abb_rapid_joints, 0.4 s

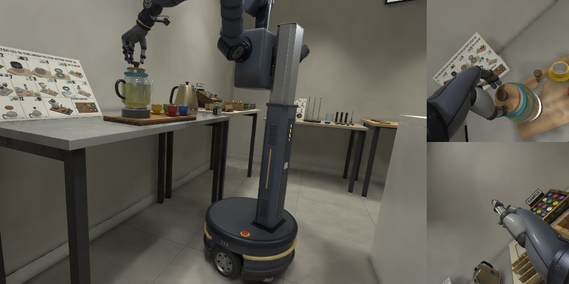R joints 30 115 -70 87 53 76 133, 388 -547 1170, 36 93 8, 90 -37 23, 0, tips 64 96 80, 23 80 105, 5 84 111, -13 79 106, -32 68 91. L joints 40 138 -59 116 128 -33 -12, 309 567 1060, 0 -1 -100, -98 -19 0, 48, tips 15 -15 125, 24 -79 125, 6 -78 126, -10 -40 66, -21 -39 59. Torso joints 667. Base. Camera -601 1156 931, 61 -77 -19, -77 -63 7
T_ROB_R: MoveAbsJ [30.0,115.2,-70.3,86.8,53.0,76.0,133.4], vmax, fine, tool0;
T_ROB_R: g_MoveTo 0.0;
T_ROB_R: Set_thumb [64.5,95.8,80.1];
T_ROB_R: Set_index [22.7,79.9,105.1];
T_ROB_R: Set_middle [4.7,84.1,111.2];
T_ROB_R: Set_ring [-12.9,78.5,105.8];
T_ROB_R: Set_little [-32.1,68.3,91.2];
T_ROB_L: MoveAbsJ [40.0,137.8,-59.0,115.7,127.7,-33.3,-11.7], vmax, fine, tool0;
T_ROB_L: g_MoveTo 48.3;
T_ROB_L: Set_thumb [14.7,-15.2,124.7];
T_ROB_L: Set_index [23.7,-78.6,125.5];
T_ROB_L: Set_middle [6.3,-78.4,125.6];
T_ROB_L: Set_ring [-9.8,-39.9,66.0];
T_ROB_L: Set_little [-21.3,-39.3,59.3];
Set_torso [667.4];
Set_base [0.0,0.0,0.0];

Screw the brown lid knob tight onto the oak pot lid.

T_ROB_R: MoveAbsJ [30.0,115.0,-70.3,86.5,52.9,76.1,133.5], vmax, fine, tool0;
T_ROB_R: Set_thumb [64.5,95.9,80.0];
T_ROB_R: Set_index [22.7,80.0,105.1];
T_ROB_R: Set_middle [4.8,84.0,111.5];
T_ROB_R: Set_ring [-12.9,78.0,106.2];
T_ROB_R: Set_little [-32.1,68.4,91.2];
T_ROB_L: MoveAbsJ [35.6,140.8,-58.3,118.2,126.0,-28.2,-3.7], vmax, fine, tool0;
T_ROB_L: g_MoveTo 48.8;
T_ROB_L: Set_thumb [14.8,-14.9,124.9];
T_ROB_L: Set_index [23.6,-78.7,125.5];
T_ROB_L: Set_middle [6.3,-78.3,125.5];
T_ROB_L: Set_ring [-9.9,-40.0,65.4];
T_ROB_L: Set_little [-20.9,-39.1,59.4];
